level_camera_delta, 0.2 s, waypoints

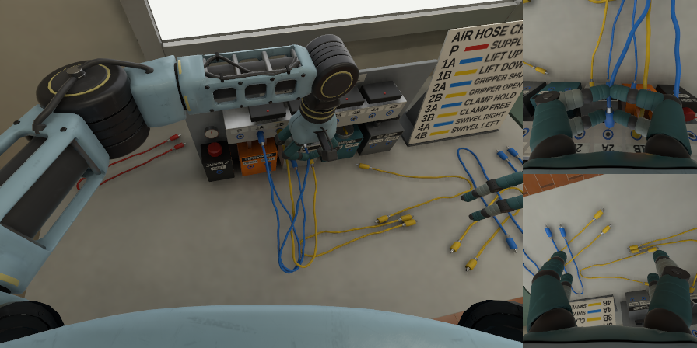R 448 427 183, 0 100 0, -100 0 0, 112, tips 19 -66 131, 19 66 131, -19 66 131, -19 -66 131. L 93 459 320, -1 100 3, -98 0 -22, 0, tips 19 6 108, 19 -7 107, -19 -12 107, -19 11 107. Base. Head 0 60. Camera 617, 0 86 50, 100 0 0

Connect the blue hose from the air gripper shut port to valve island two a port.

R500500500t500500500i500500500m500500500r500500500 L500499506500501500501t500491493i500512490m500512490r500488490 B500500500
